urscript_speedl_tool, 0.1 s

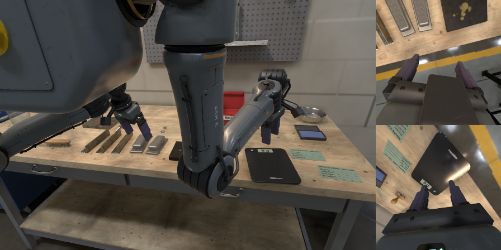R 271 378 649, 14 98 14, -69 20 -70, 51. L -200 361 679, 20 95 22, 80 -4 -60, 94. Base. Camera 534, -2 44 90, 100 5 0

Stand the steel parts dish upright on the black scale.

speedl(in_tool([0.000, 0.000, 0.000, 0.00, 0.00, 0.00]), a=5) # right
rq_move(116) # right
speedl(in_tool([0.000, 0.000, 0.000, 0.00, 0.00, 0.00]), a=5) # left
rq_move(0) # left
set_base([0.069, 0.000, -0.04])
